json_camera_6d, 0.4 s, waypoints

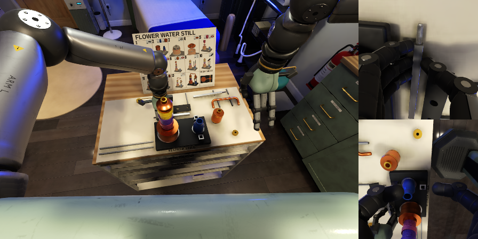R 232 -58 513, 0 54 84, 21 82 -53, 33, tips 0 -26 128, 23 102 129, 0 24 131, -23 102 129. L -82 -24 755, -1 55 83, -14 -82 55, 9, tips 0 12 146, 23 -14 148, 0 -15 147, -23 -15 147. Base. Head -1 57. Camera 1512, 0 -54 -84
{"right": {"position": [0.232, -0.058, 0.513], "rotation": [0.979, -0.175, 0.108, 0.205, 0.822, -0.531], "gripper": 0.033, "thumb": [0.000, -0.026, 0.128], "index": [0.023, 0.102, 0.129], "middle": [0.000, 0.024, 0.131], "ring": [-0.023, 0.102, 0.129]}, "left": {"position": [-0.082, -0.024, 0.755], "rotation": [-0.990, 0.117, -0.085, -0.144, -0.824, 0.548], "gripper": 0.009, "thumb": [0.000, 0.012, 0.146], "index": [0.023, -0.014, 0.148], "middle": [0.000, -0.015, 0.147], "ring": [-0.023, -0.015, 0.147]}, "base": [0.000, 0.000, 0.000], "head": [-0.015, 0.999]}

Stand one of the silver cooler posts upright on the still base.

{"right": {"position": [0.232, -0.059, 0.513], "rotation": [0.979, -0.175, 0.107, 0.205, 0.822, -0.532], "gripper": 0.033, "thumb": [0.000, -0.027, 0.128], "index": [0.023, 0.102, 0.130], "middle": [0.000, 0.024, 0.131], "ring": [-0.023, 0.102, 0.130]}, "left": {"position": [-0.082, -0.031, 0.746], "rotation": [-0.989, 0.122, -0.079, -0.145, -0.832, 0.535], "gripper": 0.000, "thumb": [0.000, -0.007, 0.135], "index": [0.023, -0.004, 0.143], "middle": [0.000, -0.005, 0.143], "ring": [-0.023, -0.004, 0.143]}, "base": [0.000, 0.000, 0.000], "head": [-0.016, 0.997]}
